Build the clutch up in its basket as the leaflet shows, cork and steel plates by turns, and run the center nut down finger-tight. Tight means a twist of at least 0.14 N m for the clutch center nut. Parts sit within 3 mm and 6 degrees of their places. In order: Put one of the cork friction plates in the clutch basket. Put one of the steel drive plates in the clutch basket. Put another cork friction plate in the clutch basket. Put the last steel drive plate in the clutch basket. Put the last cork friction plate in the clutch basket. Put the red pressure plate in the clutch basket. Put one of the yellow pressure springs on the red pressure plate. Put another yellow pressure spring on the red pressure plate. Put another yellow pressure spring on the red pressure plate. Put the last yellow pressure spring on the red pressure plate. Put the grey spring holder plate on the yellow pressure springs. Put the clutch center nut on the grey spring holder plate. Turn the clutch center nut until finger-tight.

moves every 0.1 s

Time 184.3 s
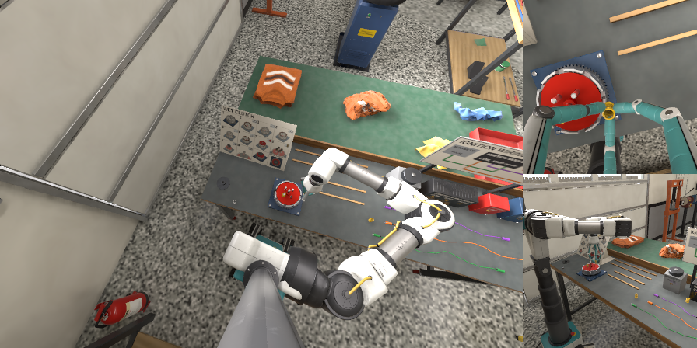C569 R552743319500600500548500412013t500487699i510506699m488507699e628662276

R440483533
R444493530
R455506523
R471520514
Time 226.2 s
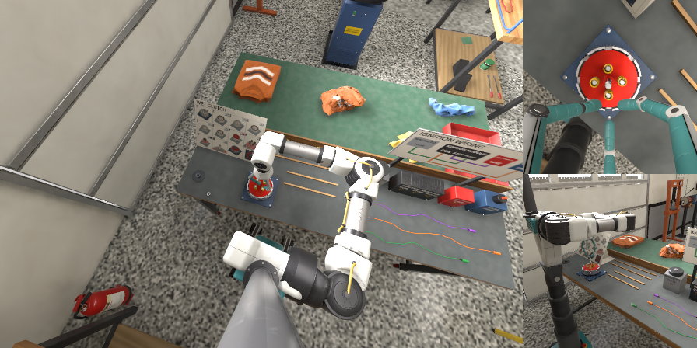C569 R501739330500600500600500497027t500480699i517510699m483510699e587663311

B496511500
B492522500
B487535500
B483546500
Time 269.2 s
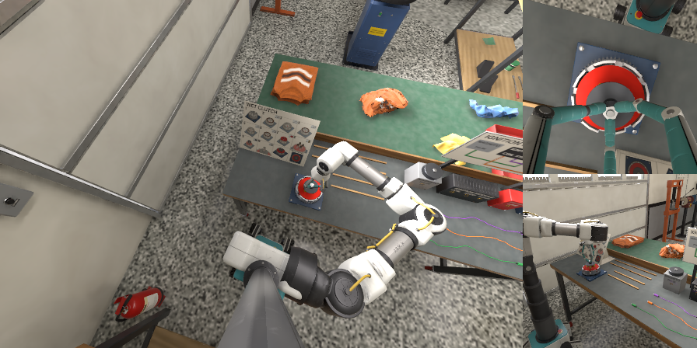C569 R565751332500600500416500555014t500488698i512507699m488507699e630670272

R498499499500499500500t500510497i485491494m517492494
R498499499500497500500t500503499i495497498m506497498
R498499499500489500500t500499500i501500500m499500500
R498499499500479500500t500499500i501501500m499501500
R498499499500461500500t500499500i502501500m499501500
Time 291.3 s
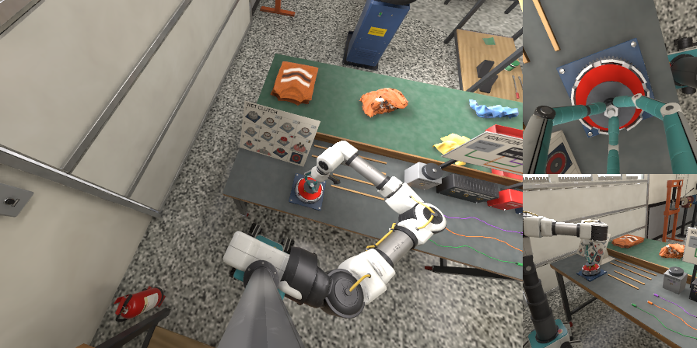C569 R565752333500600499408499460016t500487699i518502700m493511698e629669272

hold
Rt500514495i479494493m511487494
Rt500504499i494499499m503496499
Rt500499500i501500500m499500500
Rt500499500i501501500m499501500
Rt500498500i502502500m498501500
Rt500498500i503502500m498501500
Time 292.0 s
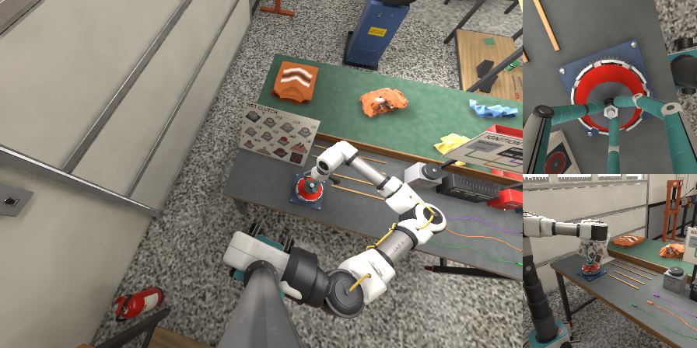C569 R565752333500600499409499460020t500485700i519503700m491512699e629669272

Rt500494500i505504500m493502500
Rt500488500i507508500m487503501
Ri504509500m488502501
Rm492501501
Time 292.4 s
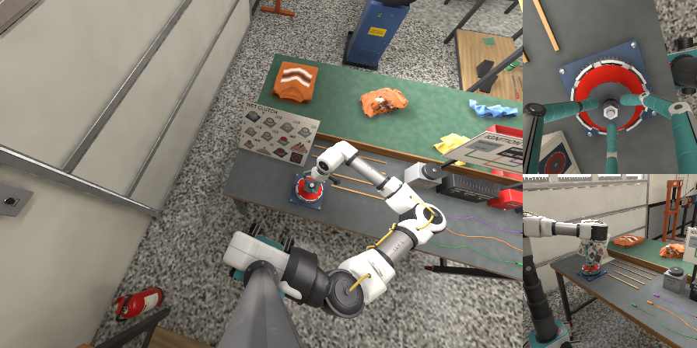C569 R565752333500600499409499460040t500473700i525511700m479515700e629669272

Rm496500500
Ri500501500m498499500
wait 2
R498494500
R498487499
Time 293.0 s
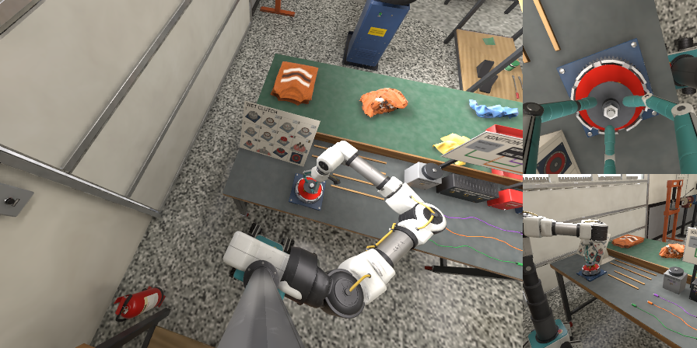C569 R565752333500600499409499460044t500472700i525514700m475514700e629669273

R498477499
R498468498
R497457496
R496449493
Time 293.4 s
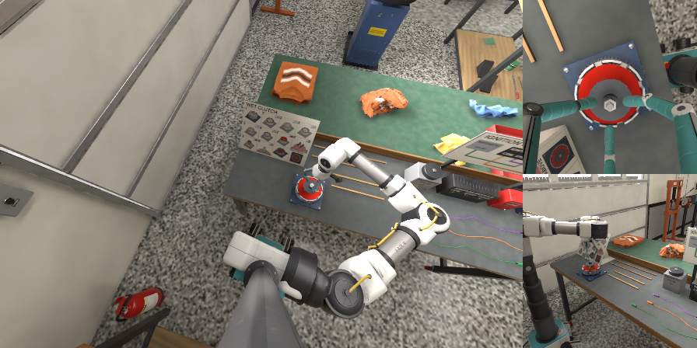C569 R565744332500600500409499460044t500472700i525514700m475514700e630666272

R494447491
R493451489
R494460490
R495469491
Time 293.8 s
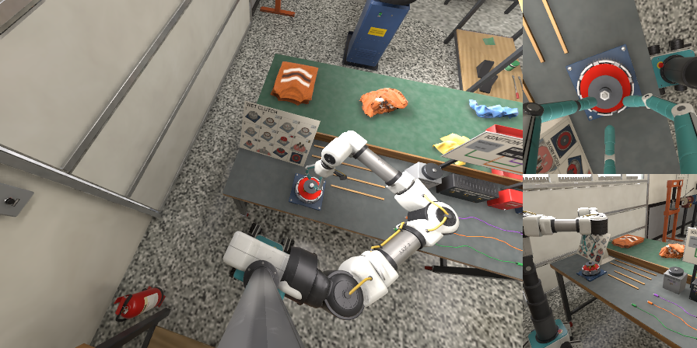C569 R564729330500600500409499460044t500472700i525514700m475514700e631659272

R496480494
hold
hold
hold
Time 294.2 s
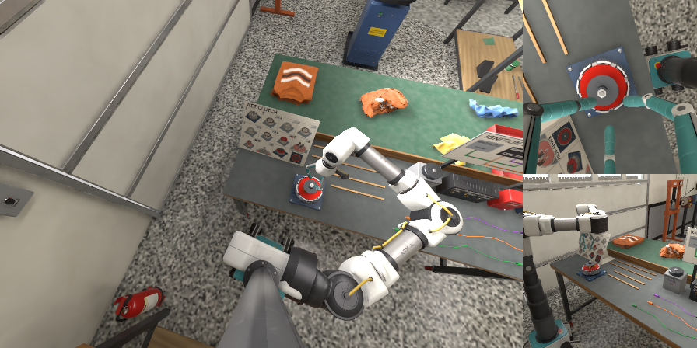C569 R563724329500600499409499460044t500472700i525514700m475514700e631657272

hold
hold
hold
hold
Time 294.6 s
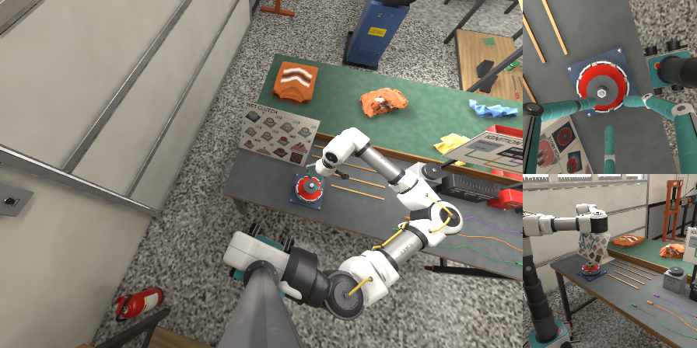C569 R563724328500600499409499460044t500472700i525514700m475514700e631657272

hold
hold
hold
hold
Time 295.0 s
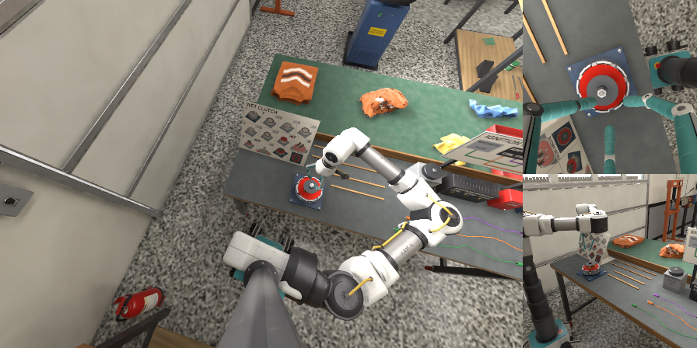C569 R563724328500600499409499460044t500472700i525514700m475514700e631657272

done
